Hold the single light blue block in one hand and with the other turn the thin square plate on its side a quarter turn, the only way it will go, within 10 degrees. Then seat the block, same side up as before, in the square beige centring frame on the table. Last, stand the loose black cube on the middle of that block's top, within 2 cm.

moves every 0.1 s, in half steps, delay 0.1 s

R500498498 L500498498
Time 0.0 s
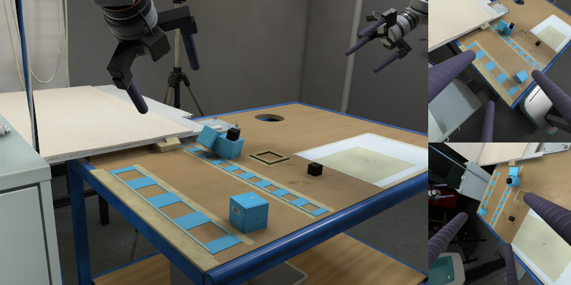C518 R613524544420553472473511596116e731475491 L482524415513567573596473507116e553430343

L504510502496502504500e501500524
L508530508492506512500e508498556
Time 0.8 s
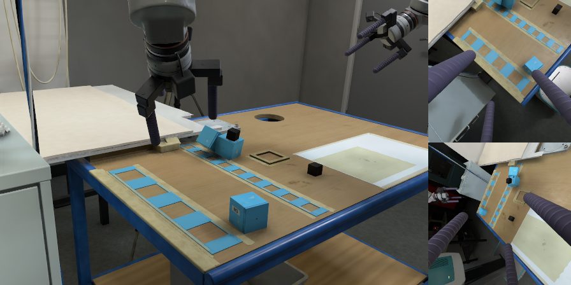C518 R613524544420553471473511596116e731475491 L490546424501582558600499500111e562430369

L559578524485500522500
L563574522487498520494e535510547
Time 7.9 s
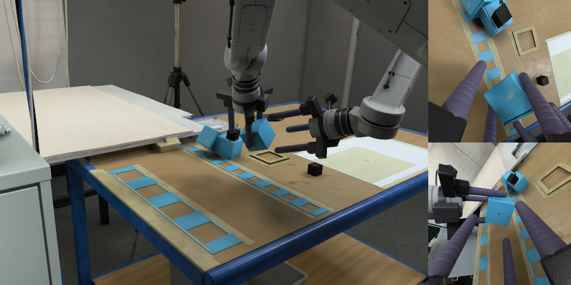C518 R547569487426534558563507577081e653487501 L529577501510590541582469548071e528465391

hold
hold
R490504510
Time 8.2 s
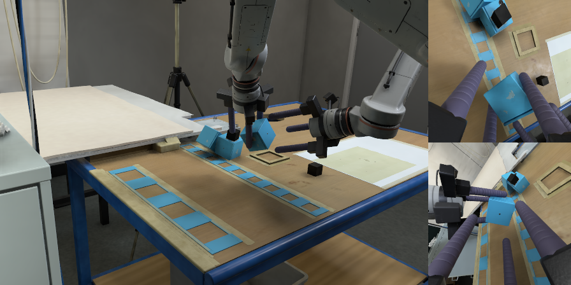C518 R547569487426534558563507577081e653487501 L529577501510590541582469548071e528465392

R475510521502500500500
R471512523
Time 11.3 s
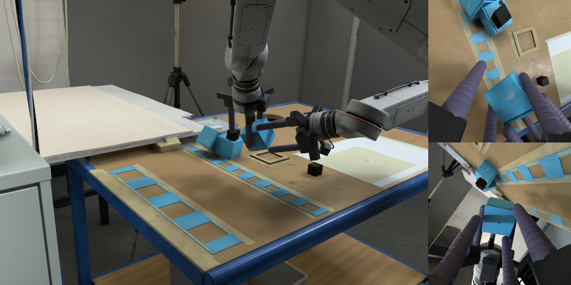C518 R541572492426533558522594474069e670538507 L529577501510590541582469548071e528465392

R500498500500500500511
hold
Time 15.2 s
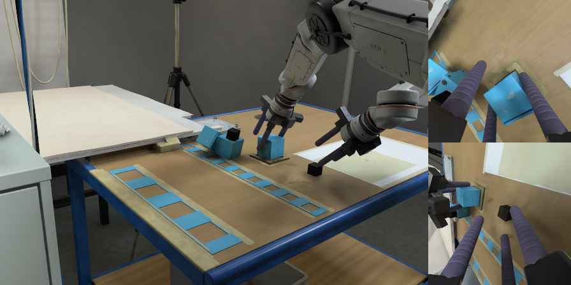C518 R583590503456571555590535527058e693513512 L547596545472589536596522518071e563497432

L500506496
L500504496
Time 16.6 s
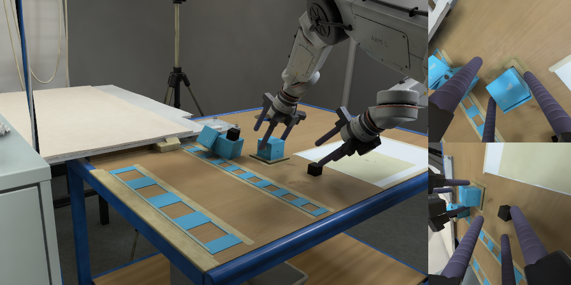C518 R583590503456571555590535527058e693513512 L549592542472589536596522519088e563491430

L502438444504504500500
L486452434506508498500e476420451
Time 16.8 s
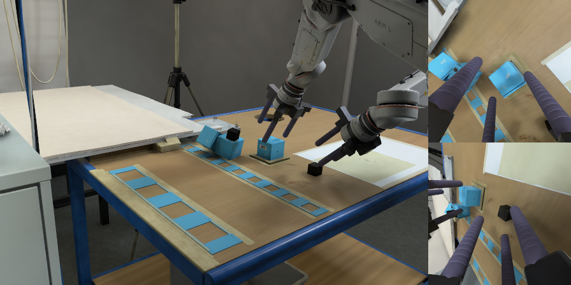C518 R583590503456571555590535527058e693513512 L550584538472588538596522518088e562481427

L472466427510512498500e468428445
L465478421512512498500
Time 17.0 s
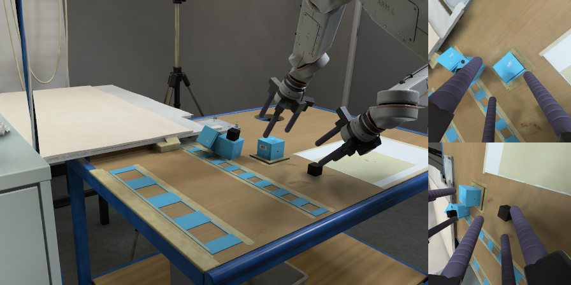C518 R583590503456571555590535527058e693513512 L549579531474587541596522516088e559471421

L463482415510514498500
R498500500 L463484417510514498500
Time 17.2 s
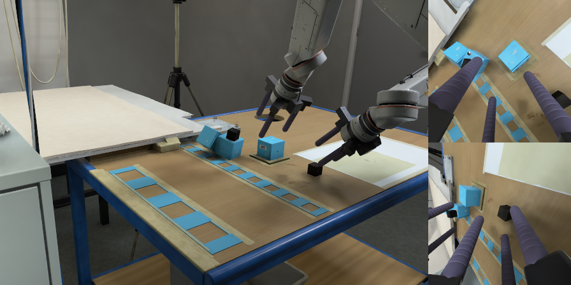C518 R583590503456571555590535527058e693513512 L545577523476585546597521512088e556463414

R494510508 L466486427510512498500
R488520514 L470488435510510498500e509460464
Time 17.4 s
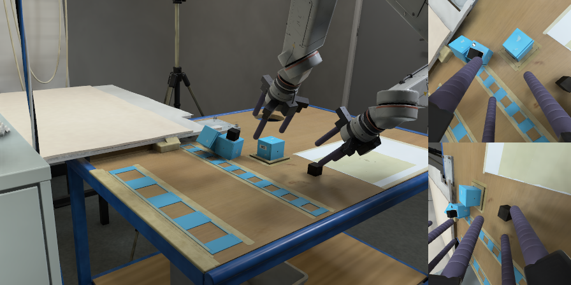C518 R583590503456571555590535527058e693513512 L541575514479583551598520508088e553456407

R488520514 L476490445508508498500e513468474
R492512510 L483494455504506498500e483486473
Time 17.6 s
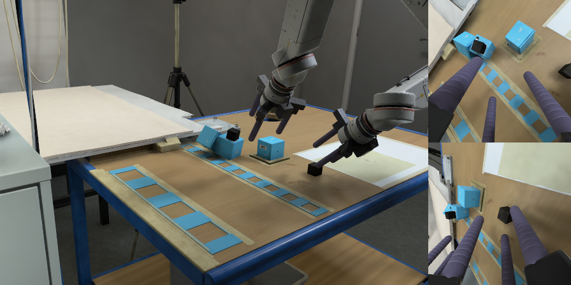C518 R582593505456571555590535527058e692514512 L538573507482581556598519504088e555451402

R492510508 L485496464504506498500e447502464
R492510506 L485498466504504500500
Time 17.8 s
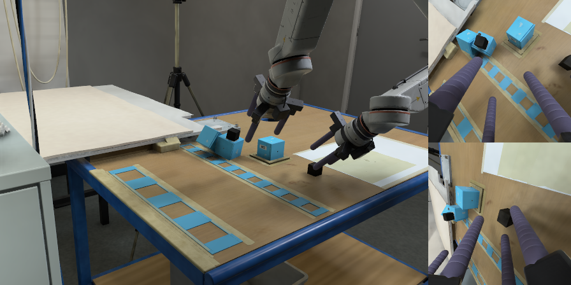C518 R581594507456571555590535526058e691515512 L536572502484580557598519502088e554449399

R492510506 L485496466504504500500
R494512510 L487492464506506500500e451508458
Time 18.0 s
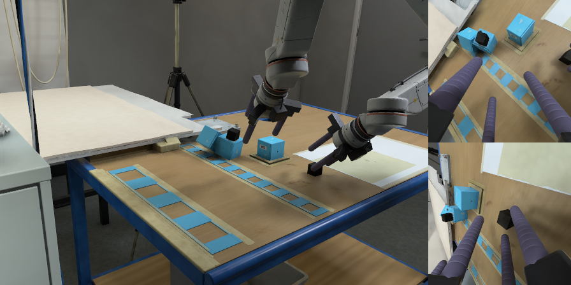C518 R580596507456571555590535527058e690516512 L534572499485579559598519501088e546449394

R490516514 L483490455506508498500e444510446
R488518514 L481492455506508498500e442514442
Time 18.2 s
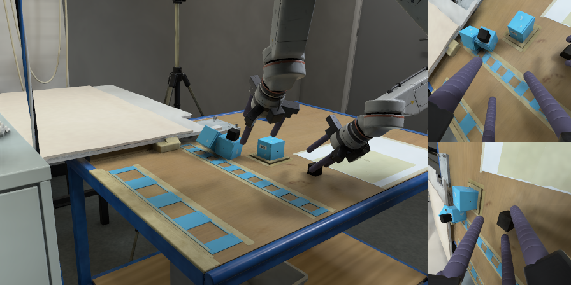C518 R579597509456571555590535526058e690517512 L533571495486578561598519499088e540450388

R492510508 L487494474
hold
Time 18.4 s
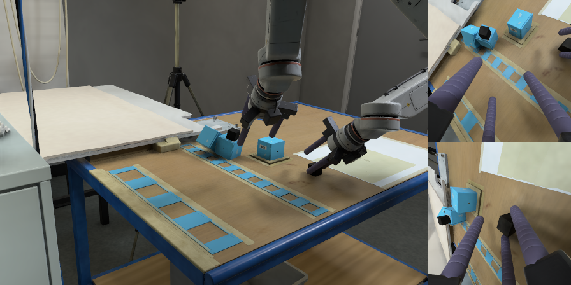C518 R577600511456571555590535526058e689518512 L531570490488576563598518496088e533451381

hold
R502498500500500502468
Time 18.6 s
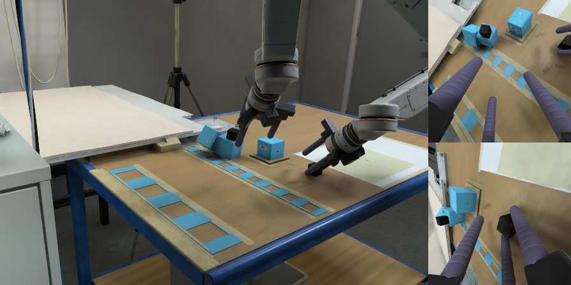C518 R577600511456571555590535527058e689518512 L530570489489576564598518496088e533451379

R500498498
hold
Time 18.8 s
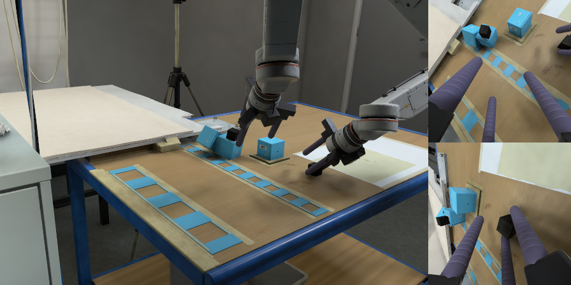C518 R577600511456571555590535526058e689518512 L530570490489576564598518496088e533451380

hold
hold
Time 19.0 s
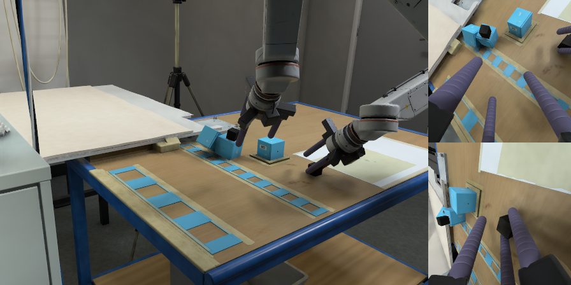C518 R577600511456571555590536527036e689518512 L530570490489576564598518496088e533451380

hold
R500490498
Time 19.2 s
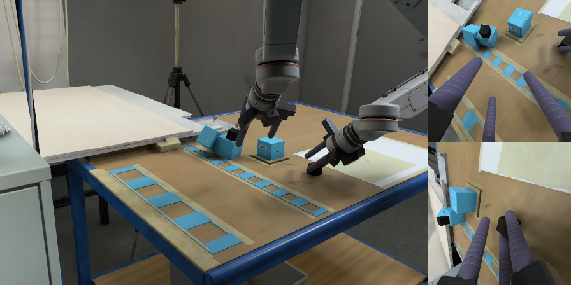C518 R577600511456571555590536527035e689518512 L530570490489576564598518496088e533451380

R500466500
R494444508
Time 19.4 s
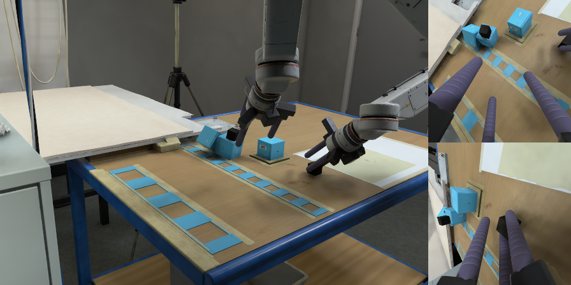C518 R577599511456571555590536527035e689518512 L530570490489576564598518496088e533451380

R479436523 L502498496
R461438543500502498500
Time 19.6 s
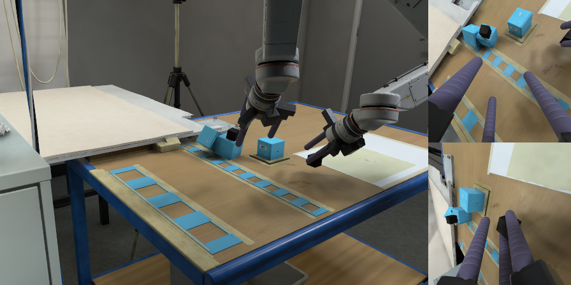C518 R576592512455571555589536527035e690515512 L530570489489576564598518496088e533451380

R446450558
R438462566500502500500
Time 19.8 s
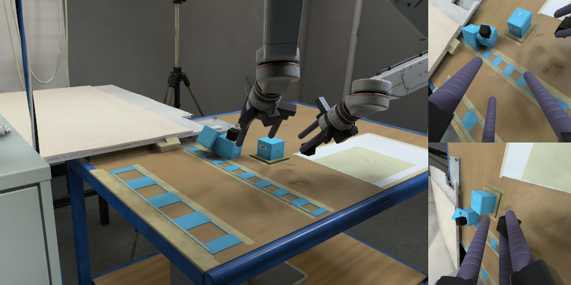C518 R570586518456571555590535526035e688512512 L530570489489576564598518496088e533451380

R438464570
R438464570
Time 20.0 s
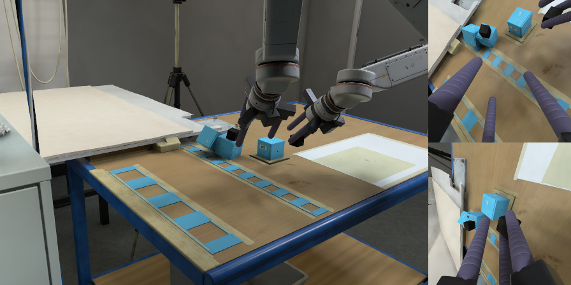C518 R563582526457571555590535525035e684510512 L530570489489576564598518496088e533451380

R440468568502502502500
R446480560
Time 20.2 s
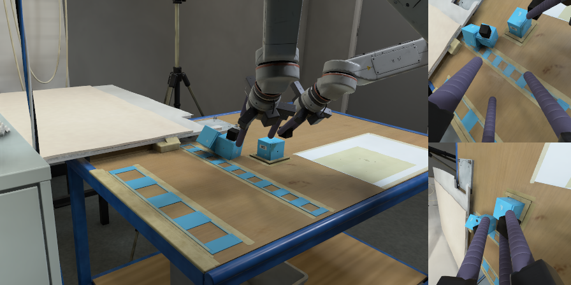C518 R556578534457571556590535525035e679509511 L530570489489576564598518496088e533451380

R463510541
R481528521
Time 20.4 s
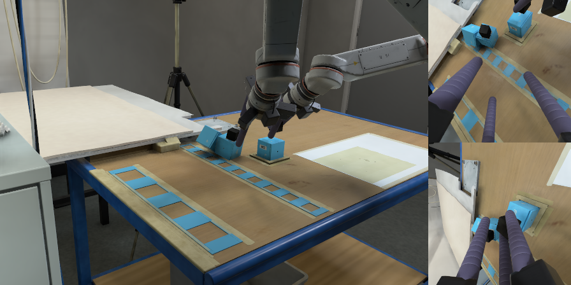C518 R551577540457571556590535524035e674509511 L530570489489576564598518496088e533451380

R496520508
hold
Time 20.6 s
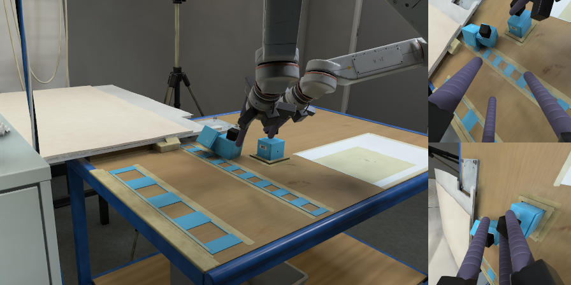C518 R549581542457571556590535524035e672511511 L530570489489576564598518496088e533451379

R502498496
hold
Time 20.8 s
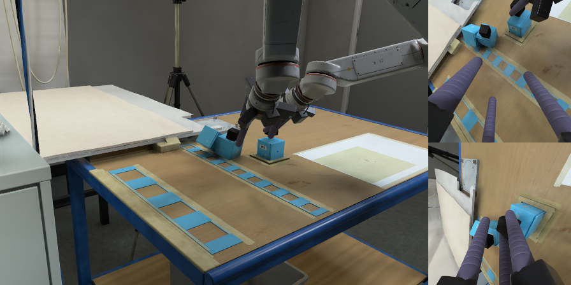C518 R549581542457570556590536525035e672512511 L530570489489576564598518496088e533451379

hold
hold
R502498500 L500500500
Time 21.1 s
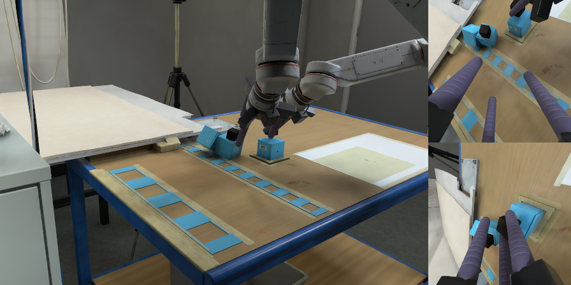C518 R549581542457570556590535525035e672512511 L530570489489576564598518496088e533451379

hold
hold
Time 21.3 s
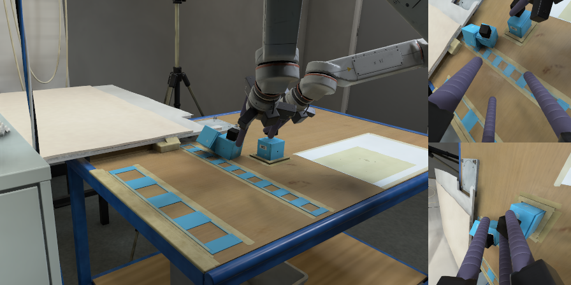C518 R549581542457570556590535525035e672512511 L530570489489576564598518496088e533451380

R502508498 L502498498
R504516496
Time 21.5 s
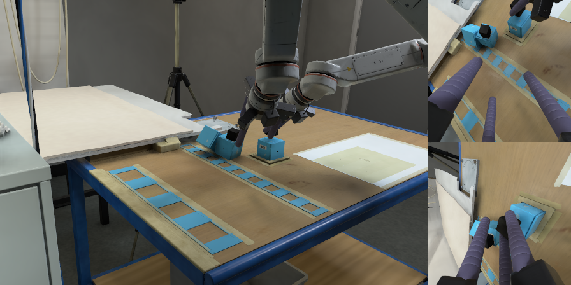C518 R549581542457570556590535525035e672512511 L530571490489576564598518496088e533451380

R504518496
R502516496498500500500
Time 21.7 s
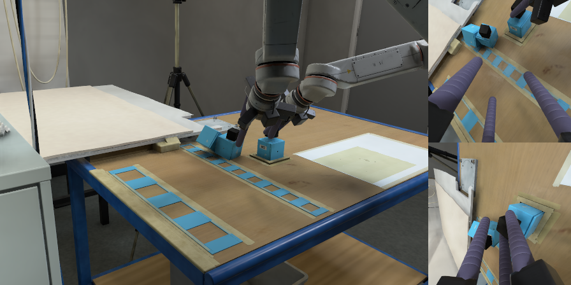C518 R549583542457571556590535524035e672513511 L530571490489576564598518496088e533451380

R502510496
hold
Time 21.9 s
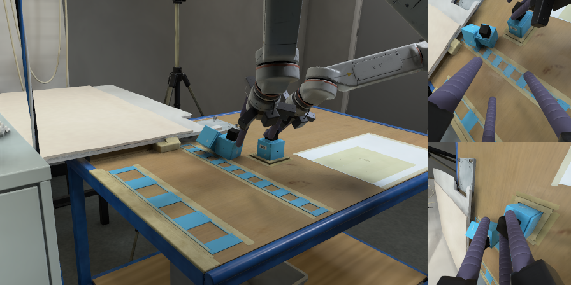C518 R549585542457571556590535524035e672514511 L530571490489576564598518496088e533451380

hold
R502502498500500500500
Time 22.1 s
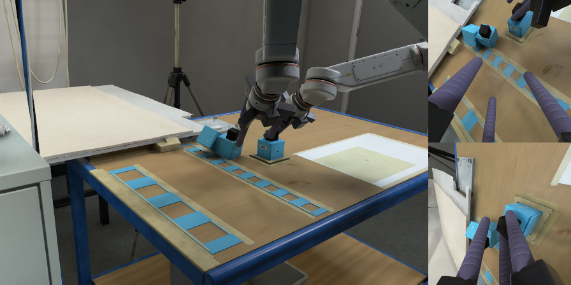C518 R550585542457571556590536524035e672514511 L530570490489576564598518496088e533451380

hold
R502502498500500500522
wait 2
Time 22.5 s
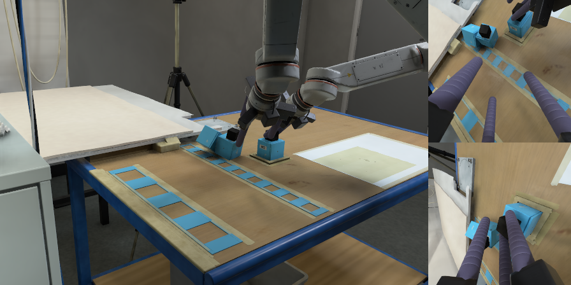C518 R550585542457571556590536524035e672514511 L530570490489576564598518496088e533451380

hold
hold
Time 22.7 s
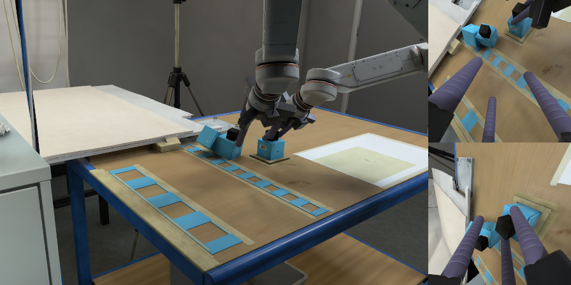C518 R550586542457571556590536524057e672514511 L530571490489576564598518496088e533451380

hold
R502494496
R510482486
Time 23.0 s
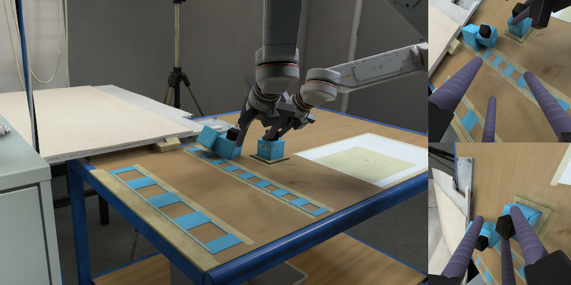C518 R550586542457571556590536524057e672514511 L530571490489576564598518496088e533451380

R519468475
R525454467
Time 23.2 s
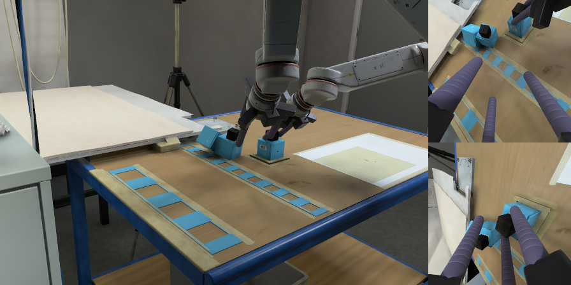C518 R550584541457571556590536524057e673513511 L530571490489576564598518496088e533451380

R527446463
R529442463
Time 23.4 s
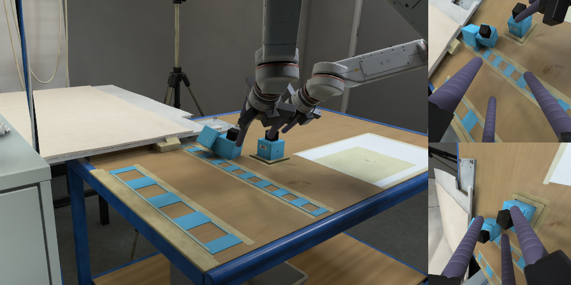C518 R553580537457571556590536524057e676510511 L530571490489576564598518496088e533451380

R527440465
R523448473
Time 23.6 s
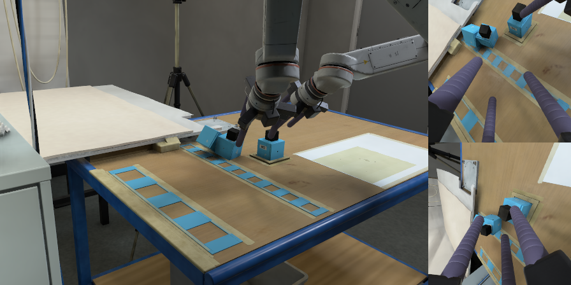C518 R556573533456570556590536524057e679507511 L530570490489576564598518496088e533451380

R517460479
R508478486
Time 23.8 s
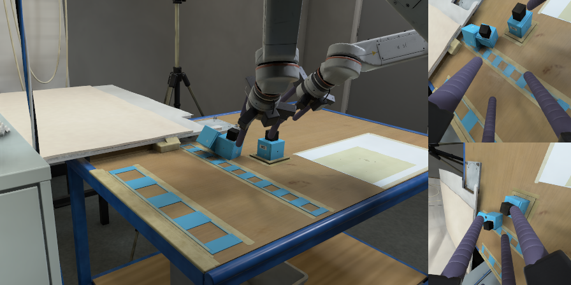C518 R559568530456571556590536524057e681503511 L530570490489576564598518496088e533451380

hold
hold
